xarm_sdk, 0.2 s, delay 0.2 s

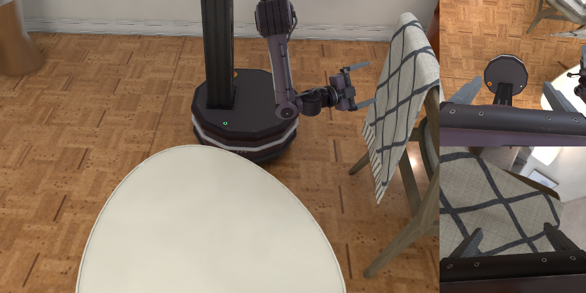R 415 -434 695, 88 46 7, -30 44 85, 110. L 372 -49 1055, 0 0 -100, 0 -100 0, 110. Camera 86 -1522 1489, -10 69 -71, 99 11 -3
right.set_servo_cartesian([415.5, -434.2, 694.7, 85.4, 31.9, 115.3])
right.set_gripper_position(850)
left.set_servo_cartesian([372.4, -49.2, 1055.0, -179.9, 0.1, 0.0])
left.set_gripper_position(850)

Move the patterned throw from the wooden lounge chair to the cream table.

right.set_servo_cartesian([416.2, -437.8, 690.2, 81.3, 29.8, 112.2])
left.set_servo_cartesian([372.2, -49.1, 1055.1, -179.9, 0.1, 0.0])
